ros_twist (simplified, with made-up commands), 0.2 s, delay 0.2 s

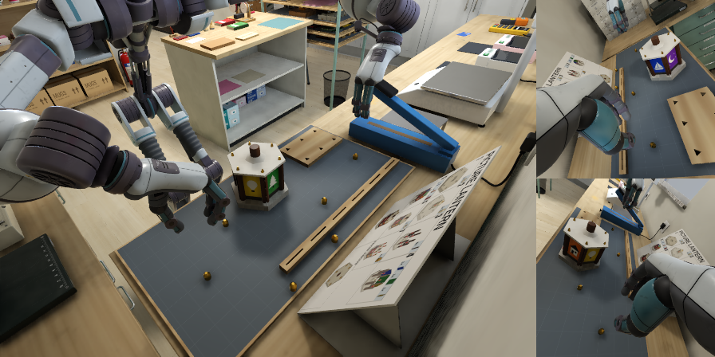R 775 -300 191, 0 1 -100, 33 94 1, 42, tips 22 27 153, 30 89 154, 6 89 154. L 790 275 194, 0 0 -100, -27 96 0, 26, tips 21 -34 153, 30 -81 154, 6 -81 154. Base. Camera 1161 -437 610, -57 49 -66, 70 71 -7

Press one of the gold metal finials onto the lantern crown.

right_twist: {linear: {x: 0.002, y: -0.004, z: -0.002}, angular: {x: 0.00, y: 0.00, z: 0.00}}
right_gripper: {position: 0.042}
right_thumb: {thumb_x: 0.000, thumb_y: 0.000, thumb_z: 0.000}
right_index: {index_x: 0.000, index_y: 0.000, index_z: 0.000}
right_middle: {middle_x: 0.000, middle_y: 0.000, middle_z: 0.000}
left_twist: {linear: {x: 0.000, y: 0.000, z: 0.000}, angular: {x: 0.00, y: 0.00, z: 0.00}}
left_gripper: {position: 0.026}
left_thumb: {thumb_x: 0.000, thumb_y: 0.000, thumb_z: 0.000}
left_index: {index_x: 0.000, index_y: 0.000, index_z: 0.000}
left_middle: {middle_x: 0.000, middle_y: 0.000, middle_z: 0.000}
cmd_vel: {linear: {x: 0.000, y: 0.000}, angular: {z: 0.00}}
